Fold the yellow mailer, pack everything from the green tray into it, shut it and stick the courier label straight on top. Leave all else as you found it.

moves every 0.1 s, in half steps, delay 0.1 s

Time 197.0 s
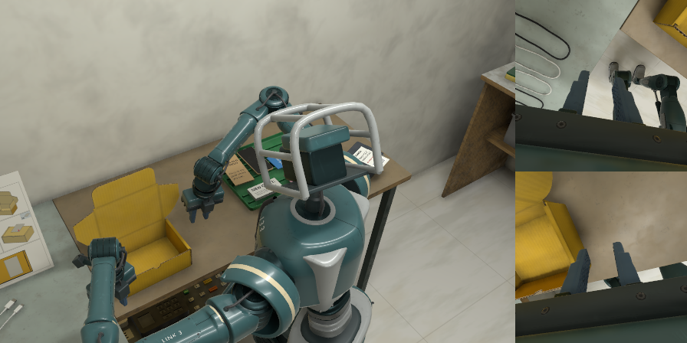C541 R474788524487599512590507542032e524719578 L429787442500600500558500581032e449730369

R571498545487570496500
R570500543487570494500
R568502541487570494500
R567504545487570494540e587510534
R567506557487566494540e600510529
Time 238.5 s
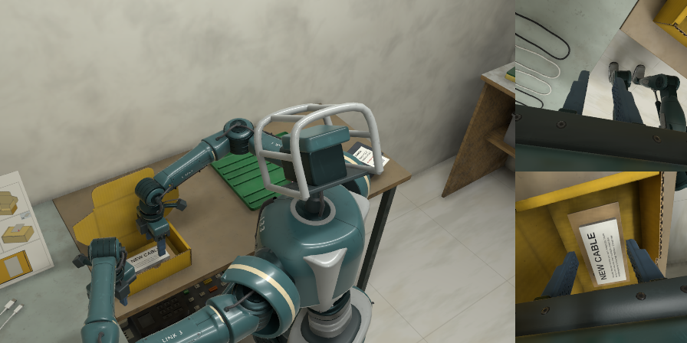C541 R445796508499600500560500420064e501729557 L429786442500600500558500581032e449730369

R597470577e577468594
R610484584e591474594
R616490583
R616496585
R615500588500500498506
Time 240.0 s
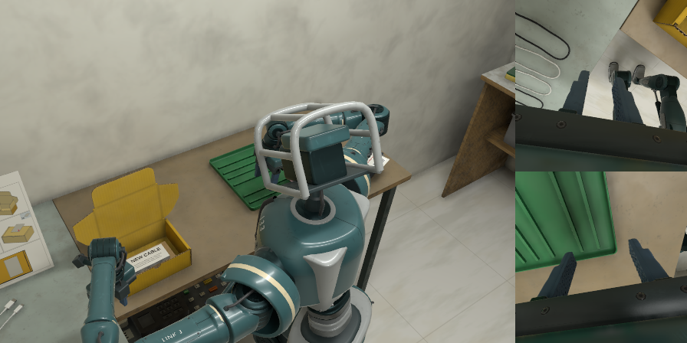C541 R526795579488599491558500419070e607735581 L430787442500600500558500581032e449729369

R594510599495500507500
R595508601495500507500
R594506599495502507500
R588506588495502507500e526512473
R556504555
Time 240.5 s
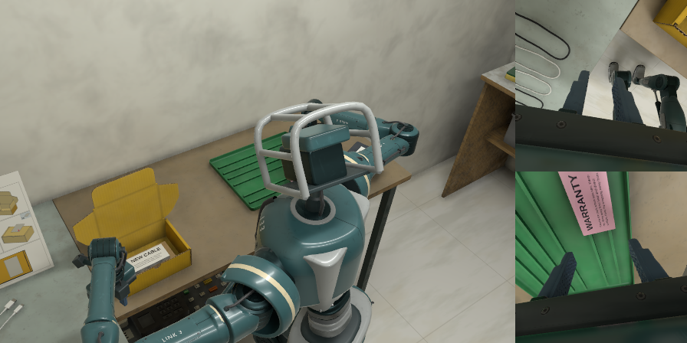C541 R551797605480597486557500418070e622740568 L429787442500600500558500581032e449729369

R520502519
R500500502
hold
hold
hold
R498524498508500488505
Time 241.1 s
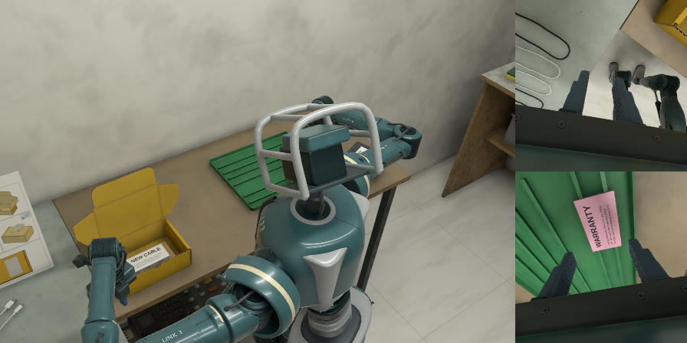C541 R553797607480597486557500418070e623741568 L429786442500600500558500581032e449729369

R497548496517498479500
R499558496518498475500
R500556500518500475497
R502548502511500484500
R504538501
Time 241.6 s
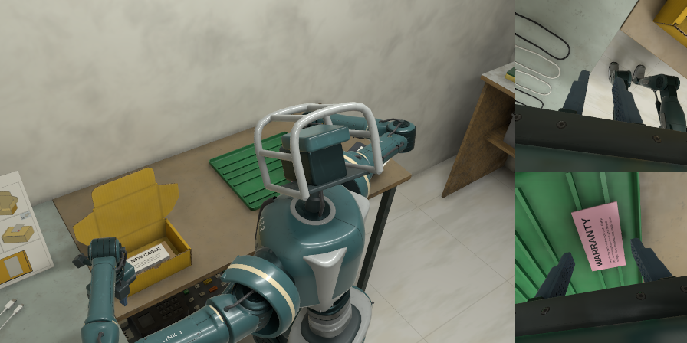C541 R553810607499600499558500418072e618737573 L429786442500600500558500581032e449729369

R504526499
R500518498
hold
R500502500
hold
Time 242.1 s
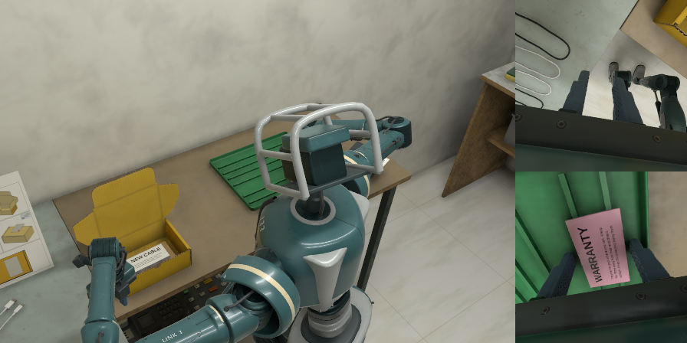C541 R554815607500600500558500418072e617737574 L429786442500600500558500581032e449729369

R500500500500500500476
hold
hold
hold
hold
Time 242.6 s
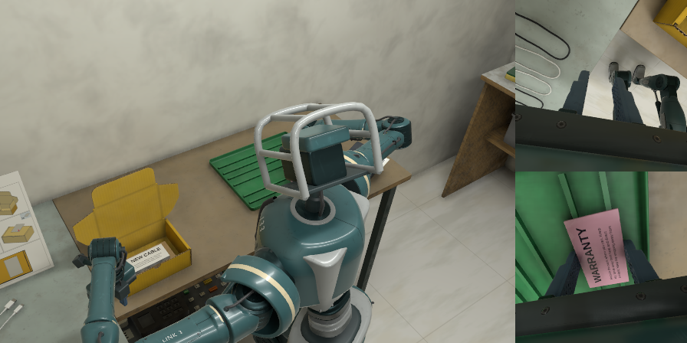C541 R554815607500600500558500418057e617737574 L429786442500600500558500581032e449729369

hold
R500494500
R498486500e505508495
R495472497
R494456489
R486444480
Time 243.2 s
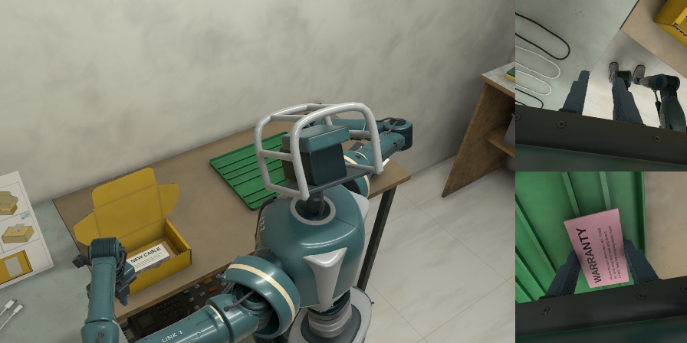C541 R553809606499600500558500418057e618738572 L429786442500600500558500581032e449729369

R472438470
R473450472
R485476486
hold
R500500500
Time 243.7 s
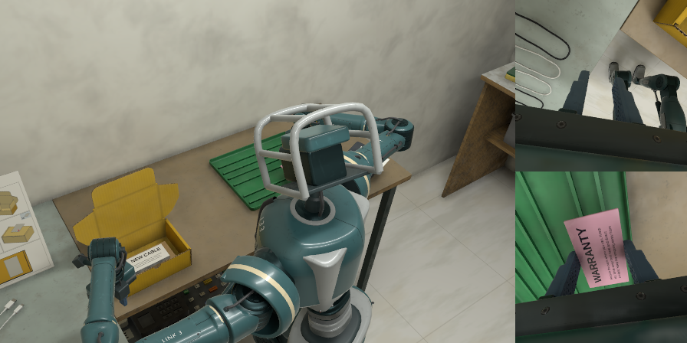C541 R548800601500600500558500418057e618737573 L429786442500600500558500581032e449729369

hold
R480496479
R447492442
R420490412500498500500
R411490400
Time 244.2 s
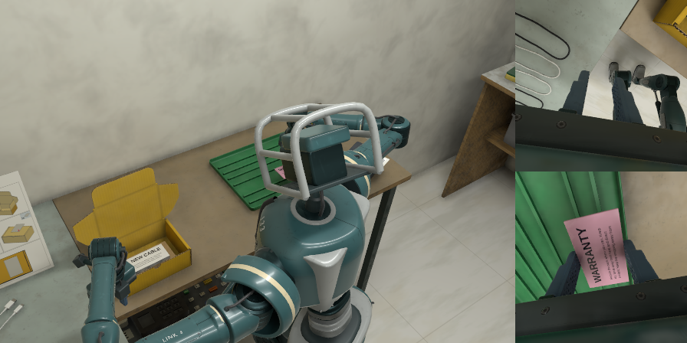C541 R538798590500600500558500418057e612736577 L430786442500600500558500581032e449729369

R411488400500498500500
R411484400
R410484404498498500500e385478548 Le502500500
R407486409e371472539
R403486411
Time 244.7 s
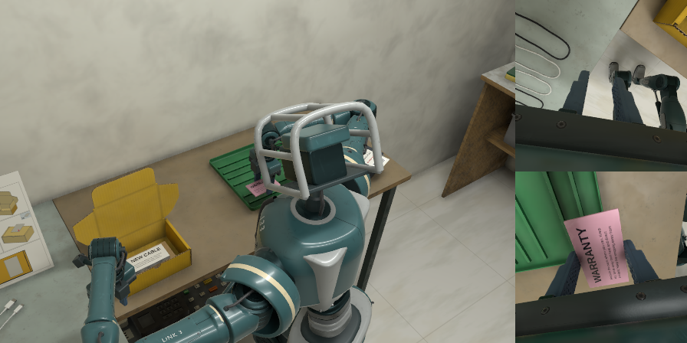C541 R514795564500600500559500419057e584731590 L430786442500600500558500581032e449730369

R403484409500498500500
R403486407
R401492410e353478483
R402498414
R400498418
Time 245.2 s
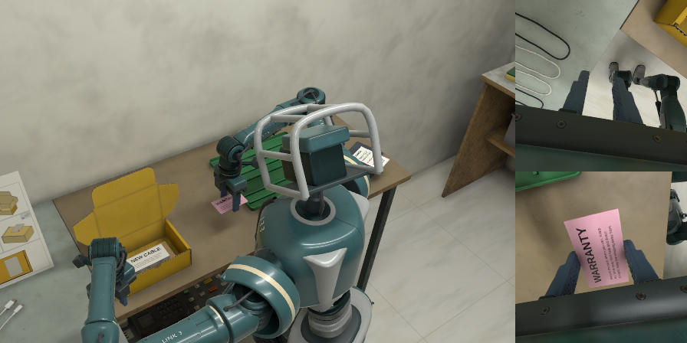C541 R488792540501600500560500420057e544725588 L429787442500600500558500581032e449730369

R398500418
R399502420
R399506422
R396506425
R394506427e410504414
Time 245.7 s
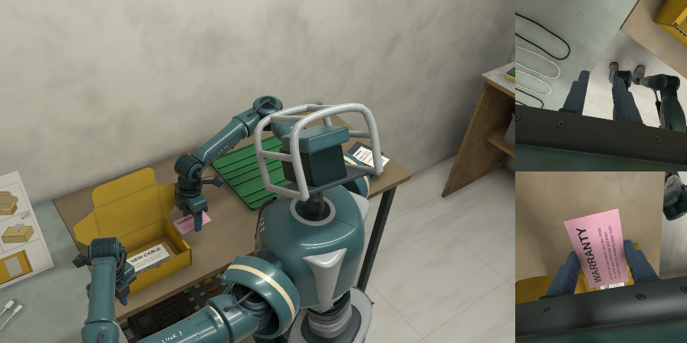C541 R461793519501600500560499420057e513727571 L429786442500600500558500581032e449730369

R394506429
R403508434
R414514438
R438512456
R470506481
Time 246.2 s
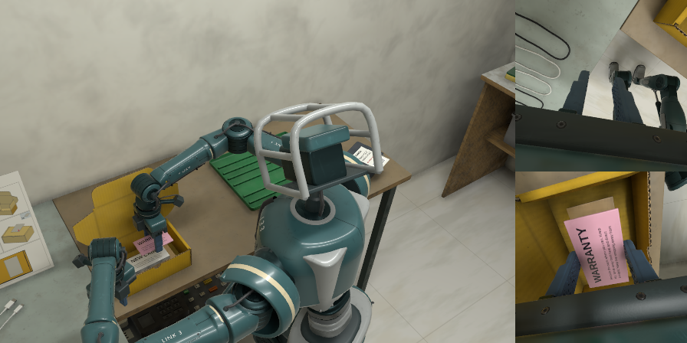C541 R438795501501600500560499420057e496730547 L429787442500600500558500581032e449730369

R490500502
hold
hold
hold
R494522499
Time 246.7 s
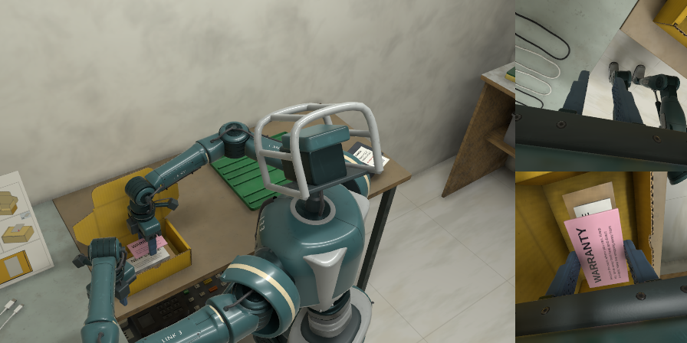C541 R437795501500600500560500420057e496730547 L429786442500600500558500581032e449730369

R487542496
R491542495
R500530498
R504528501
R503528504
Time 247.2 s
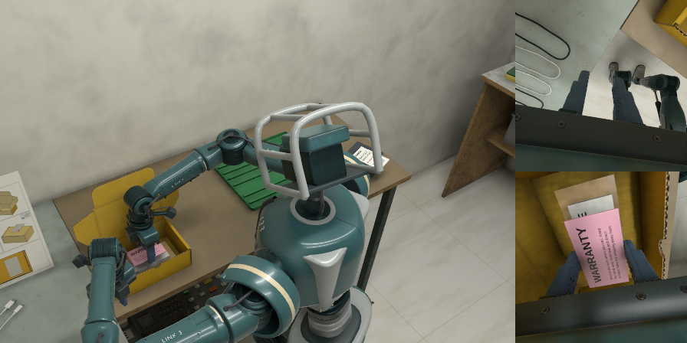C541 R436805500500600500560500420057e495736544 L430786442500600500558500581032e449730369

R500522502
R498516500
R498508500
R500502500500500502514
R500500500500500502511
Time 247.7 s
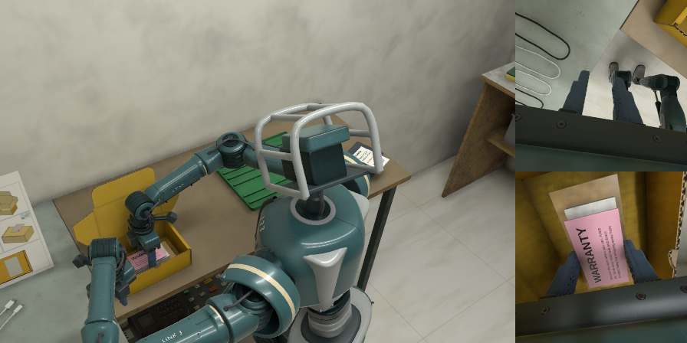C541 R436809501500600500560500420060e495737544 L429786442500600500558500581032e449730369

hold
hold
R500494500
R502462500
R504426501
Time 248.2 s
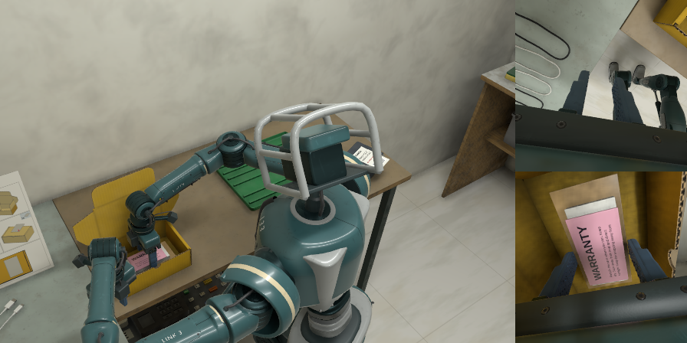C541 R436805501499600500560500420068e495736545 L429787442500600500558500581032e449730369

R508404501507500505500
R514400502516500511506
R516396507523500516500
R515394518526500520500
R507392527528500522500
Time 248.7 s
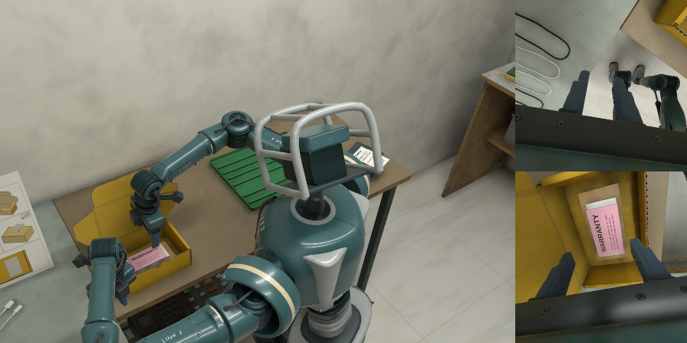C541 R439778502488598515559520422074e498717548 L429786442500600500558500581032e449730369

R496390533532500523500
R488396537532500523500
R484408539532500523500
R477428545528500520500
R468448548521500515500
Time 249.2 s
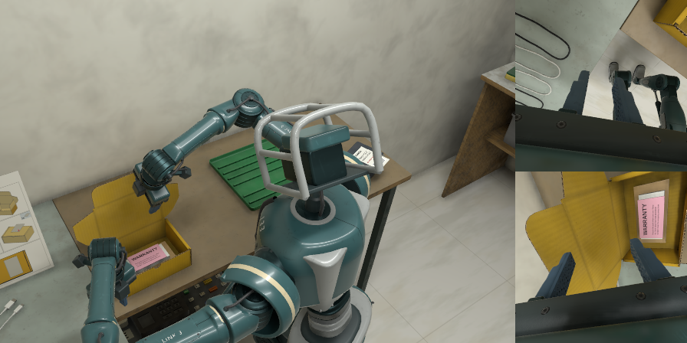C541 R436753513468585541552552432074e503701546 L430786442500600500558500581032e449730369

R459470558516500511500
R459488558512500508500
R474496539507500505500
R490498514
hold
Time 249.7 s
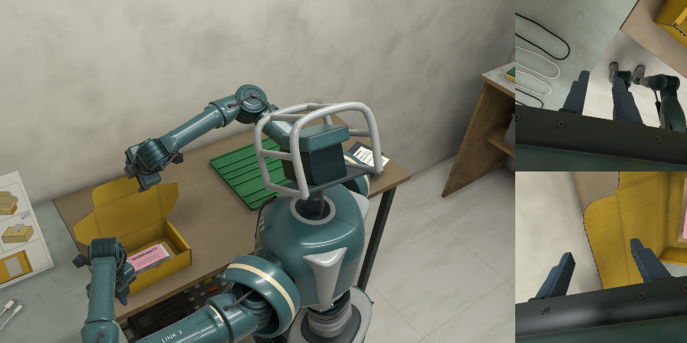C541 R429748524463579549548561437074e504700547 L429786442500600500558500581032e449730369

hold
R500502500
hold
hold
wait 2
R491518508
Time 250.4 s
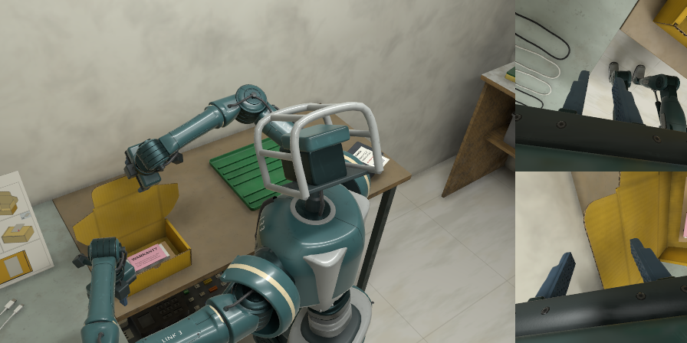C541 R429749524463579549548561437074e504700547 L429786442500600500558500581032e449730369

R484534515500500502496
R483538517503500504500
R490528512507500507484
R498518500516500511500
R505512493523500516483
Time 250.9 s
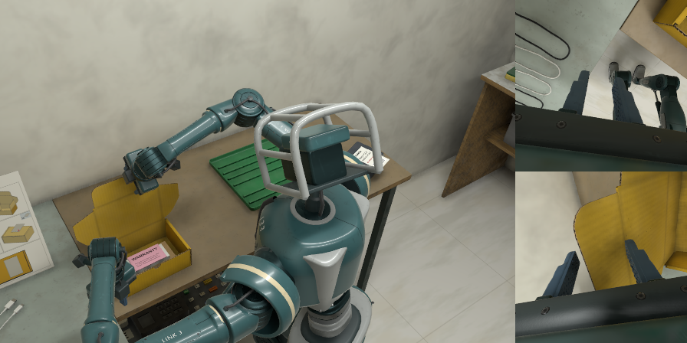C541 R426756526459574554544567441058e503703547 L429786442500600500558500581032e449730369

R510508488530500523500
R511510484535500526481e489488459
R511520482537500528500
R509532484539500528477
R506540489541500527500
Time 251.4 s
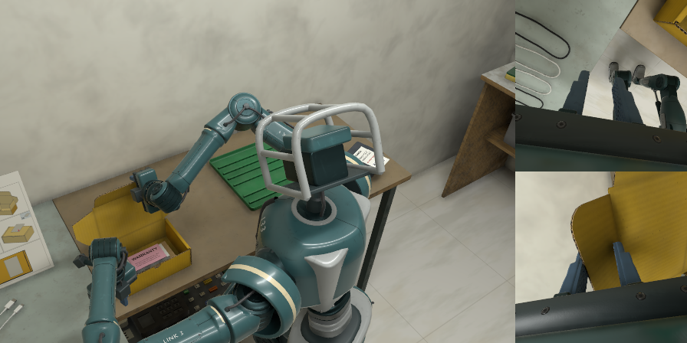C541 R429758522445540573524592468023e499702536 L430786442500600500558500581032e449730369

R503530491544500531486
R503522493544500533500
R500518498544500533500
R498514500542500531500e477564459
R498510498537500528500e481566473
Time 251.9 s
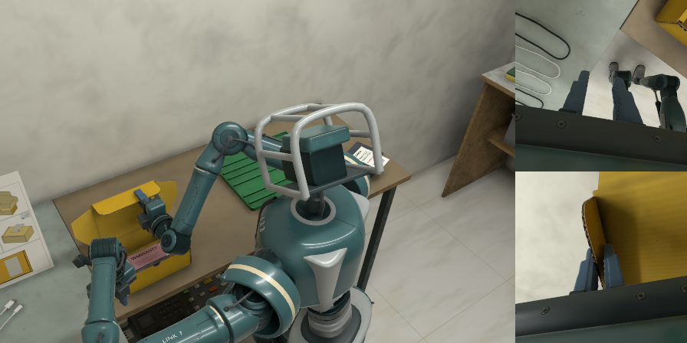C541 R429763521440492579495600507009e492714521 L430786442500600500558500581032e449730369

R498508498526500520500
R500504498512500510513
R502496500495500497500
R502488502483500487525
R502482502476502480500
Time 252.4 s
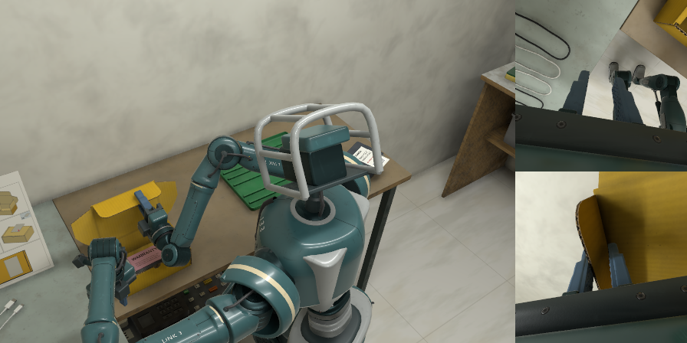C541 R429763521440484578490599513029e491717520 L429786442500600500558500581032e449730369

R504480499472500477521
R505478495467500475500
R508474488465500474515
R514466475463500472500
R522458464463500472494
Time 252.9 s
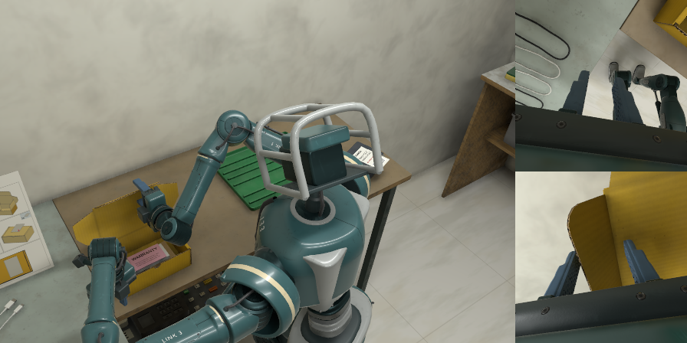C541 R431756518441523577514597482060e496704530 L429786442500600500558500581032e449730369

R531450456460500470500e528452523
R537450455458500469500e532448519
R542470464464498468500e526466524
R542498474472494468500e515490530
R544512482474494470500
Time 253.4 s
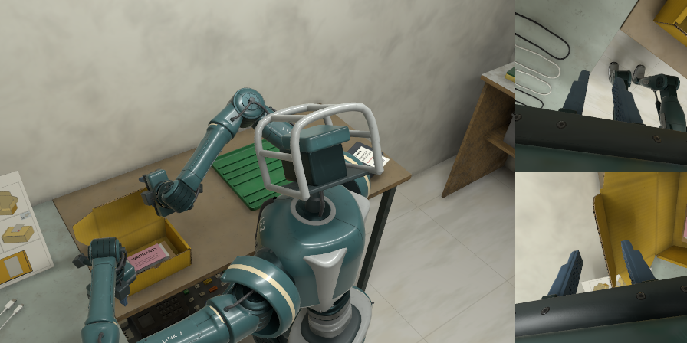C541 R442747508452562562541578453053e503695537 L430786442500600500558500581032e449730369

R540510485477494472500
R527504489487496482500
R510502496
hold
hold
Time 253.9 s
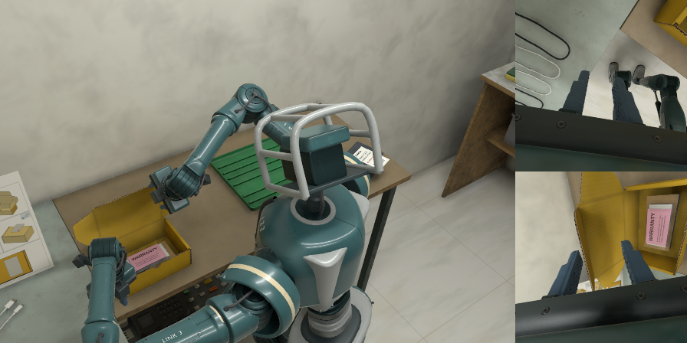C541 R447749505459574553552567446053e504696542 L429786442500600500558500581032e449730369

hold
hold
R498498500
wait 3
B500502498
B499506492
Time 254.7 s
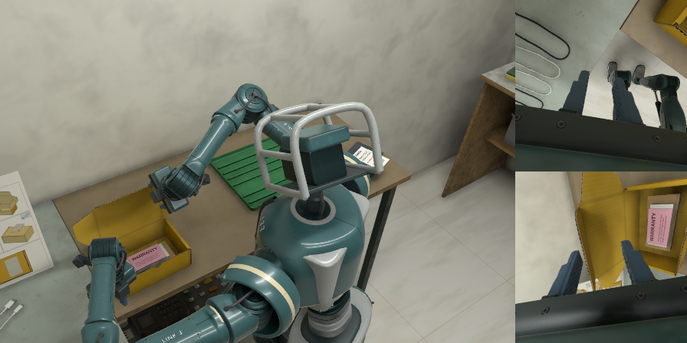C541 R447748505459574553551567446053e504696541 L429786442500600500558500581032e448730369

B498513483
B497519473
B497525465
B496530460
B496533456
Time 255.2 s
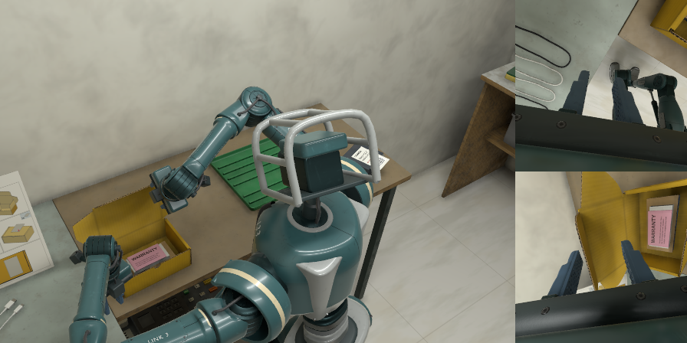C541 R448748506464574557546567442053e509696536 L425786444500600500565500576032e435730370

B495534453
B496535452
B496534453
B496532457
B496528462
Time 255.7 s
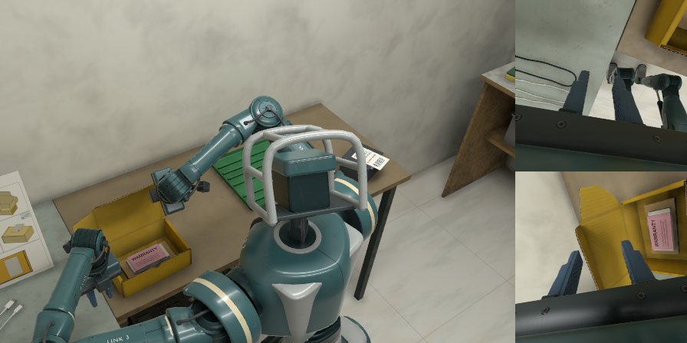C541 R450748506475574562536567435053e516696525 L417787449500600500577500563032e415730374

B497523468
B498517476
B498511485
B499504493
hold
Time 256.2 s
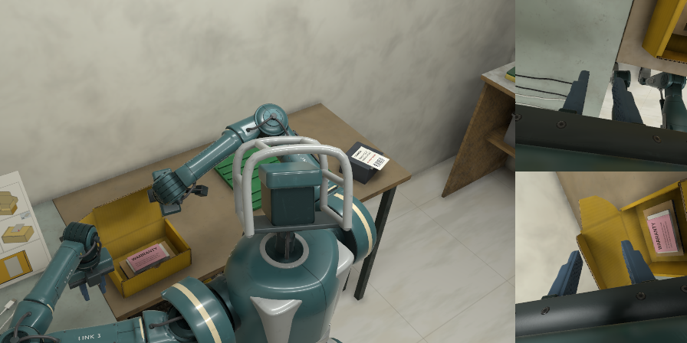C541 R452748506481574564530567432053e518696519 L413787452500600500583500556032e405730378

hold
hold
hold
hold
hold
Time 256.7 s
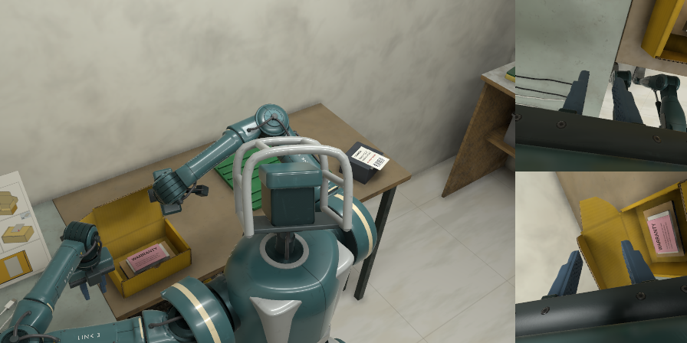C541 R452748506480574564530567432053e518696520 L413786452500600500583500556032e406730378

R522514519479488510460 L488498512499478484468
R545526535459476521460 L474494527497458470500
R559528545450470527460 L468490538495450462500
R558526543450470527460 L466488538495448462500
R549528546452470525466 L463488535498448464500
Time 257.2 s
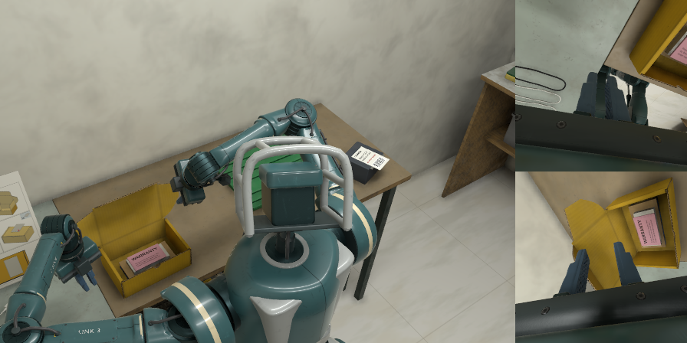C541 R463754514457584532534548419025e546706542 L407785459525597502557484581004e404731384

R538532556452470525500 L465488532498448464500
R523538571453470524500 L465488534496448464500
R508542584455472524500 L464486539496448464500
R499542589455474522500 L462486541497450462500
R495542586457474524500 L460486539497450462500
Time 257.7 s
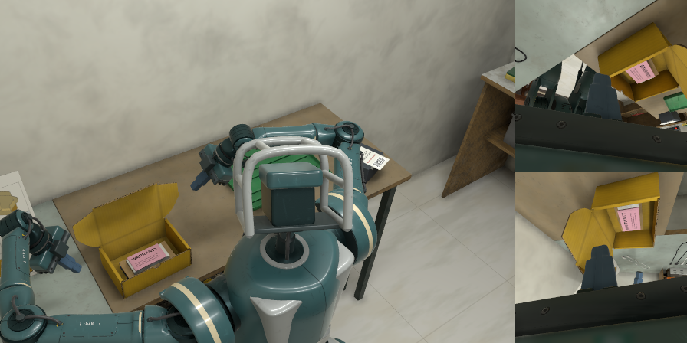C541 R468764533437575482549520415000e577731549 L397781469553583518506476597000e403734393

R484542570465478522500e512542500 L458486540498448464500e500506535
R470544552473482517500e468550502 L457486542496448464500
R457542534480486512500e447560499 L459486546498450466500
R455546522483488509500e441550498 L464490551498452466500
R471528511491494506500e461522499 L474490563497458470500
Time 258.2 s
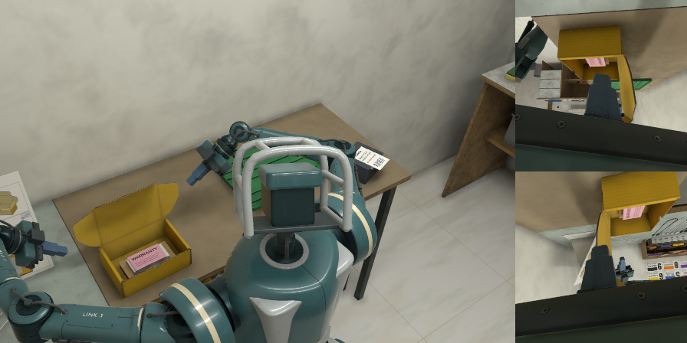C541 R460775547432557454560507420000e569745549 L386777481563564543455485588000e403737403

Re491514497 L485498568498466476500
R500498500 L494498546500480486500
L498502514499492496500
hold
hold
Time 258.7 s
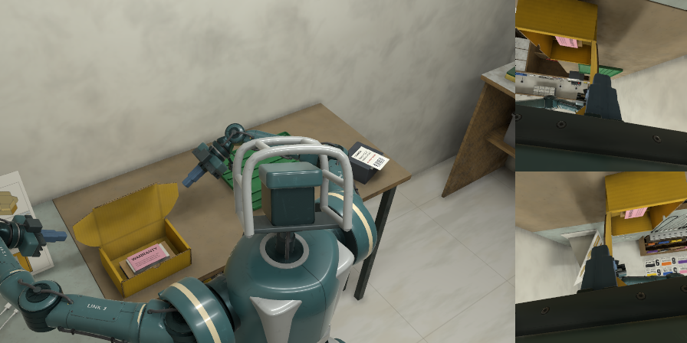C541 R459777547432557453560507421000e567747549 L385777490563557553439493579000e404739410

hold
hold
R489498494 L510498510
R481496487 L517496517
R481496485 L519498515
R489498486 L517500507
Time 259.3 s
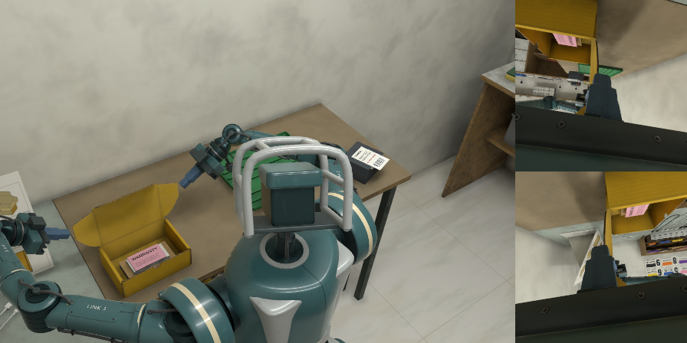C541 R456776545432557453560507421000e565746549 L387776493563557553440493579000e404739409

R497498484 L516500499
R505498481 L517498493
R510496476 L520498488
R509496470 L528498485
R508496464 L534498484
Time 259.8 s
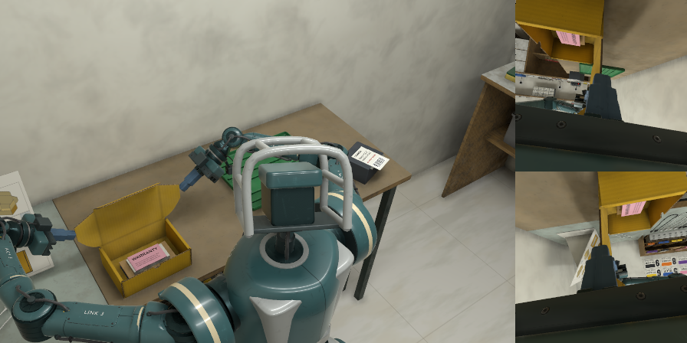C541 R458776540432557454560507420000e568746549 L392776490562558553439493579000e403738402

R503496461 L538498485
R501496457 L540498487
R499496458 L541498491
R492498457 L542498495
R487498458e488490502 L543498501
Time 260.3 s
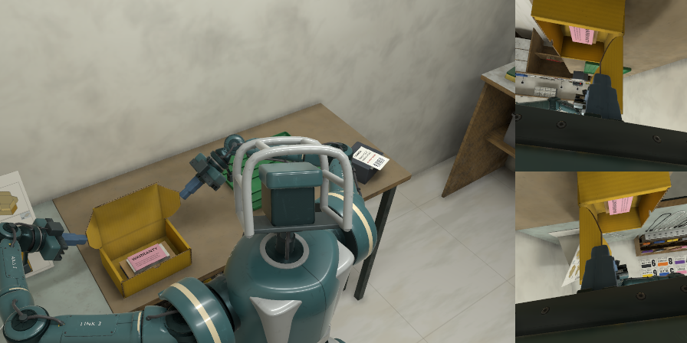C541 R458775530432557454560507420000e570745549 L402775487562558553439493579000e403738392

R479498461 L540498509
R476496466 L537498516
R473496472 L532498521
R471498475 L530498521
R470502479 L526498524
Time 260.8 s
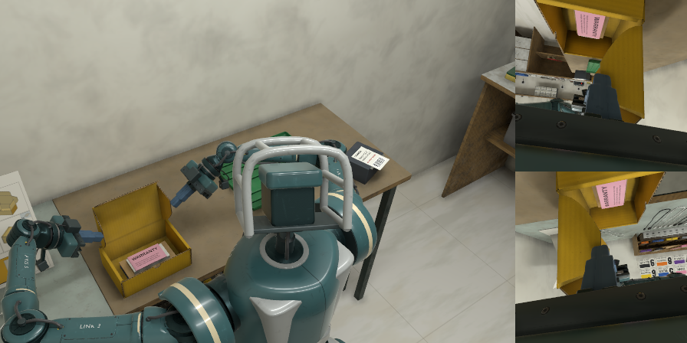C541 R452774521432557453560507421000e564743549 L411775491562558553439493579000e403738392

R471504483 L525498524
R482504491 L515498516
R498504498 L503498504
R520502511 L483500485502500500500e500496490
R539502524 L467500471e501494482
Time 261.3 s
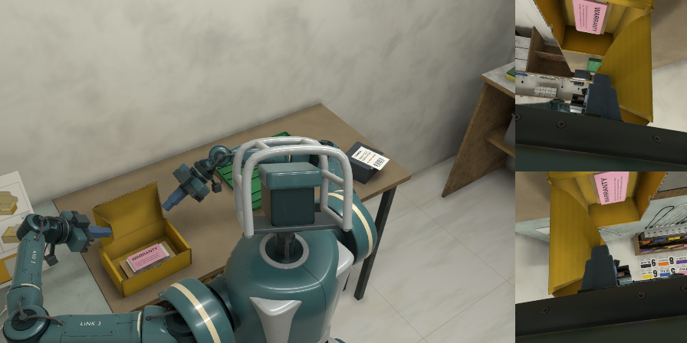C541 R450775520432557453560507421000e562744549 L413774493563557553440493579000e403738393

R541502538 L452502470
R535502547 L447502477
R527500552 L443506486
R517498554500502500524 L445506497500498500524
R484492549500508500500 L457498532500492500500
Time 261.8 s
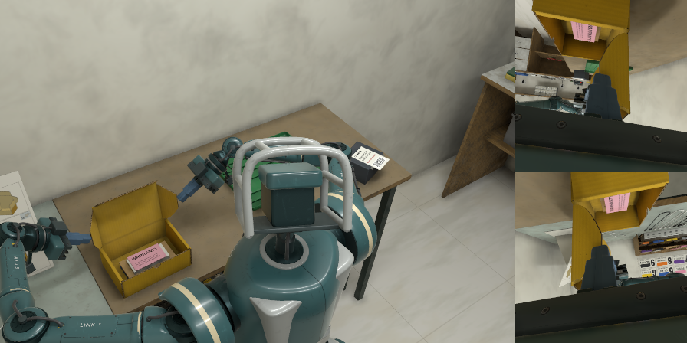C541 R458775532432556454560507420002e570745549 L399775488562557554439492579003e403738394

R456486540500512500500 L470490560500486500500
R461488523500510500500 L484492547
L495498517500496500500
hold
hold
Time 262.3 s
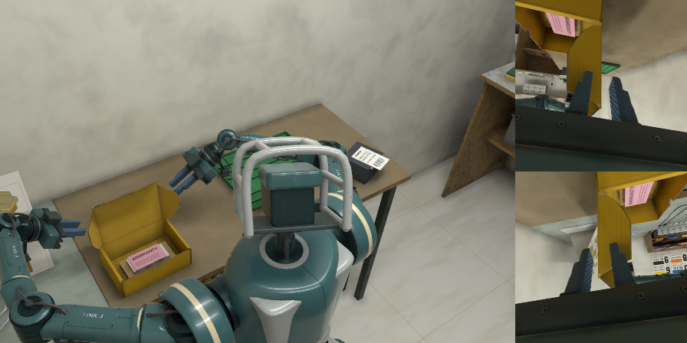C541 R452772537429556458555507417024e565744549 L395774496559557557434493575024e403738402

R488502492 L514500508
R478502481500502500500 L527498514498500498500
R480500477e484488501 L530498511
R484498478e486490500 L526498508
R484500480 L522498508
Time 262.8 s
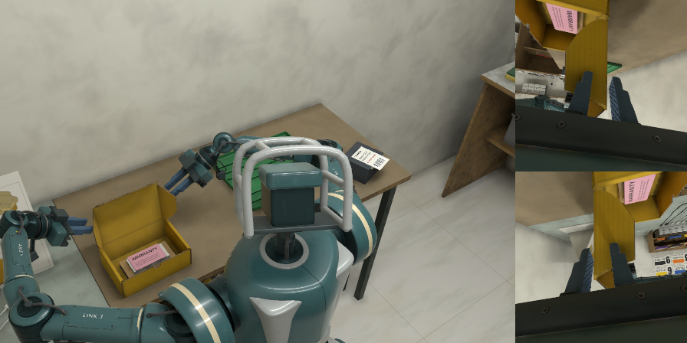C541 R448773533429557459554507416024e562743549 L401773498559557557434494575024e403738401

R485502482 L520500509
R485502486 L518500509
R486502488 L516500507
R492504489502500502500 L514502502502500502500
R502506486507500505500 L515504493509502507500
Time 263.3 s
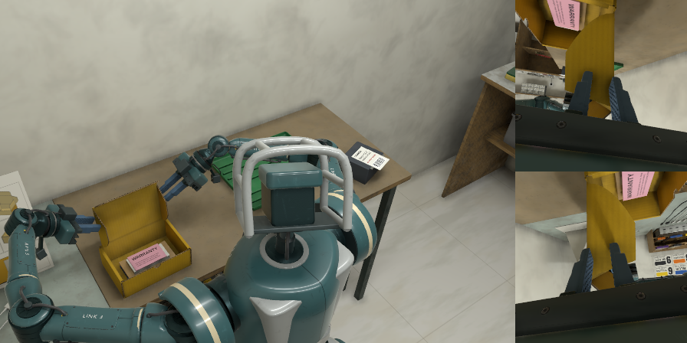C541 R445773530428556459554508416024e560743549 L404773499559557558434493574024e403738400

R514512473516500511500 L525508481519502513500
R521516460525498518500 L535512468525502518500
R526518453528498520500 L542516462526502520500e508502419
R526520453528498520500 L542518462526502520500
R523524455528498520500 L541522465528504522500
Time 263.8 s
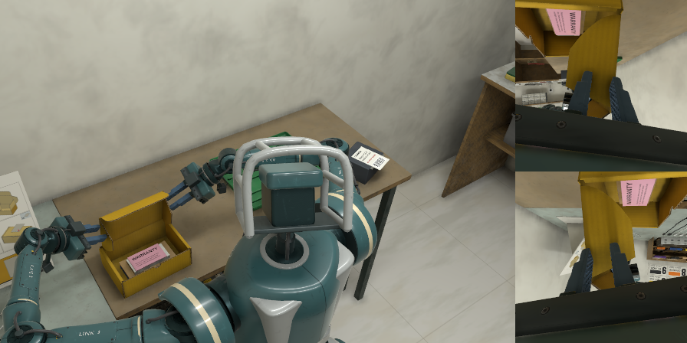C541 R451775522419552471550534420024e570741550 L411776491549552570436467569025e405739381

R521528456528498522500 L537528467528504522500
R521534458528496523500e527556489 L534532472528504523500
R520538462528496522500e527582481 L532536474528504523500
R518542464521498515500e521574480 L530538474521504515500
R516544465 L530542474509504507500
